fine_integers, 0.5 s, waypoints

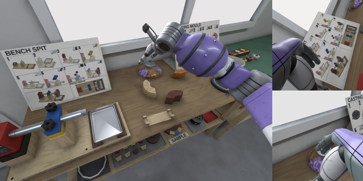R 635 -263 204, 43 39 -82, 67 -74 0, 78, tips 15 0 125, 24 93 126, 6 93 125, -10 40 66. L 517 329 253, 41 9 -91, -71 66 -26, 53, tips 15 -13 124, 21 -81 126, 4 -81 125, -12 -81 122. Base. Head -22 45. Camera 162 -30 494, 65 -26 -71, -37 -93 0
63455,-26318,20413,-26135,-10072,-8343,7786,1472,34,12467,2368,9301,12580,624,9339,12548,-995,4032,6593,51657,32919,25337,-11389,24659,-1351,5309,1498,-1270,12434,2141,-8066,12557,398,-8091,12505,-1221,-8107,12209,0,0,0,-3768,7924

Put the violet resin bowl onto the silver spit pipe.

70064,-36490,11791,-25402,-4411,-14724,7766,1480,72,12465,2362,9276,12550,621,9307,12546,-997,4027,6528,51663,32927,25329,-11392,24659,-1340,5341,1463,-1322,12431,2138,-8018,12552,403,-8123,12499,-1223,-8090,12207,-2,1,0,-3760,7923
